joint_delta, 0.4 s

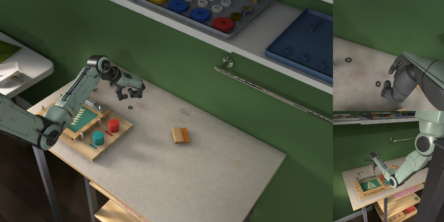R joints -22 24 84 -24 -77 38, 707 186 65, 4 -1 -100, 96 -28 4, 13, tips 22 33 129, 23 79 130, 8 52 87, -13 49 77. Torso joints 780. Base. Camera 19 -813 1148, 48 54 -69, 77 -63 5

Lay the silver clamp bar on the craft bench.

R501510523503467485500t500500500i500500500m499500502r500500503 B500500500
